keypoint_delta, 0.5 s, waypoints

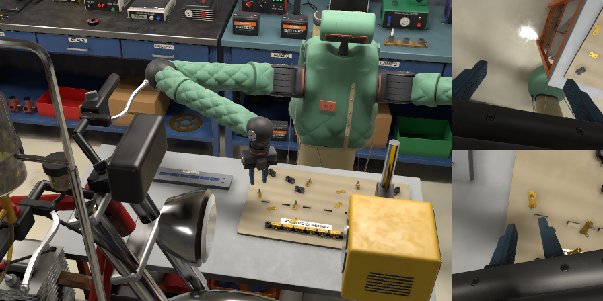R 96 1247 1476, 0 100 0, 97 0 23, 32. L 808 1063 1406, 0 100 0, -99 0 12, 110. Base. Camera 1342, -1 60 80, 100 1 0

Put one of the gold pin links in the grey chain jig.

R494506502499500505501500496 L500500500 B500500500
